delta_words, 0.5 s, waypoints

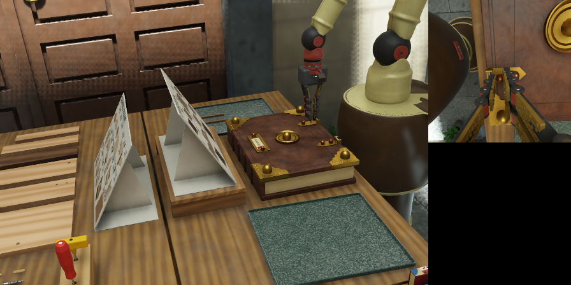R 304 733 1589, 0 100 1, -98 0 -22, 11. Base. Camera 1720, -3 46 89, 100 7 0

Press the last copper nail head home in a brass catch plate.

R down 2 away 1 tipaway 0 close 11 B500500500
